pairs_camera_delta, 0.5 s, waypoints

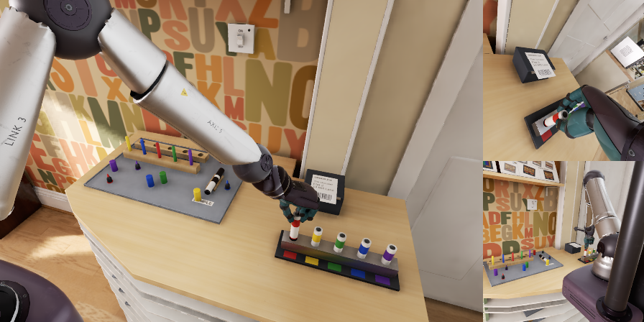R 134 136 693, 4 79 61, 96 -20 19, 11, tips 15 34 124, 23 60 125, 6 60 125, -10 43 55, -22 42 50. Base. Camera 643, 0 -80 -59

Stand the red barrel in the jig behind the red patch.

position x=+0 y=+10 z=+8 rotation rx=+0.1 ry=-0.2 rz=+0.3 grip=-11 thumb thumb_x=+2 thumb_y=+18 thumb_z=-6 index index_x=-2 index_y=-10 index_z=-4 middle middle_x=+0 middle_y=-9 middle_z=-4 ring ring_x=+0 ring_y=+0 ring_z=+0 little little_x=+0 little_y=+0 little_z=+0 | base forward=+0 left=-1 turn_left=+0.0
